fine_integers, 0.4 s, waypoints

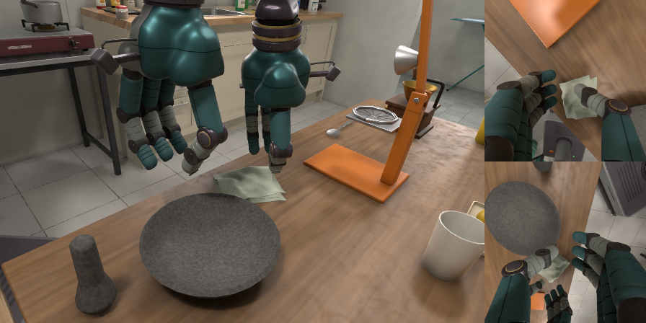R 772 -97 129, -2 2 -100, -81 59 3, 31, tips 0 -31 232, 37 29 235, 0 29 235, -37 29 235. L 957 33 71, 10 13 -99, 11 -99 -12, 41, tips 0 36 232, 37 -33 234, 0 -33 235, -37 -33 235. Camera 864 -560 399, 4 86 -52, 100 -1 7
77198,-9683,12903,14225,-27947,-406,3124,0,-3103,23169,3685,2863,23469,0,2851,23465,-3685,2883,23480,95700,3260,7076,-30097,-1538,-1662,4091,0,3599,23212,3685,-3336,23439,0,-3322,23460,-3685,-3345,23491

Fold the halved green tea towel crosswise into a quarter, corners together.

77208,-9725,12882,14221,-27938,-385,3166,0,-3092,23160,3685,2876,23463,0,2882,23492,-3685,2895,23474,93787,1942,5740,-29304,-19,-1560,4143,0,3647,23236,3685,-3310,23477,0,-3366,23472,-3685,-3301,23445
